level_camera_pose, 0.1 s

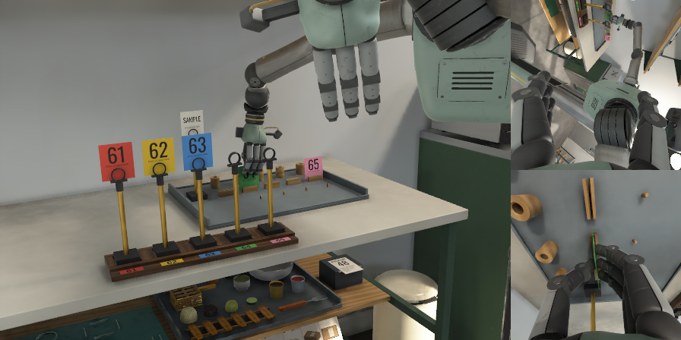R -33 445 1616, -14 99 -8, 42 -2 -91, 0, tips 0 -7 145, 23 6 147, 0 7 146, -23 8 146. L 100 32 635, 17 47 86, -9 -87 49, 126, tips 0 76 145, 23 -74 147, 0 -74 147, -23 -74 147. Base. Camera 527, -1 27 96, 100 3 0
R492611654486599492542498409000t500500500i500500500m500500500r500500500 L525508409517547586491413549126t500500500i500500500m500500500r500500500 B500500500

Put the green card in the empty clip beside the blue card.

R492607654486599492542498409000t500510495i500494497m500496498r500496498
